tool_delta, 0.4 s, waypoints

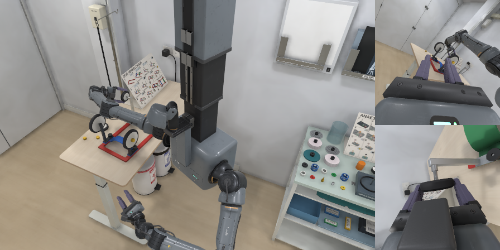R -462 1148 1632, 82 43 37, -26 87 -42, 80. L -323 1158 798, -59 -14 80, 74 -49 46, 36. Base. Camera 2228, 0 66 75, 100 1 0

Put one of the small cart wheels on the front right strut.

R506500503500500500491 L500500500 B500500500
